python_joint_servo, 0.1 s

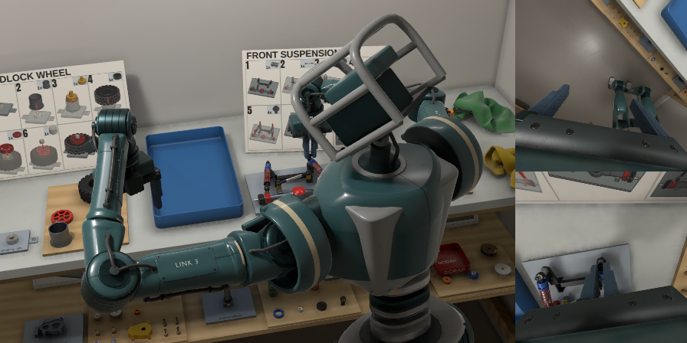R joints 75 45 -76 82 -101 91 -120, 533 -274 70, 0 0 -100, -42 -91 0, 9. L joints 128 78 -96 113 111 -115 39, 339 372 308, 0 0 -100, 0 -100 0, 110. Torso joints 405. Base. Camera -733 849 1213, 65 -49 -58, -61 -79 -3
right.servo_j([1.309, 0.781, -1.331, 1.430, -1.763, 1.593, -2.086])
right.gripper.move(0.009)
left.servo_j([2.233, 1.353, -1.674, 1.964, 1.934, -2.010, 0.687])
left.gripper.move(0.110)
torso.move(0.405)
base.move(0.000, 0.000, 0.000)

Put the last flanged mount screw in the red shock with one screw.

right.servo_j([1.307, 0.780, -1.332, 1.428, -1.765, 1.591, -2.086])
right.gripper.move(0.000)
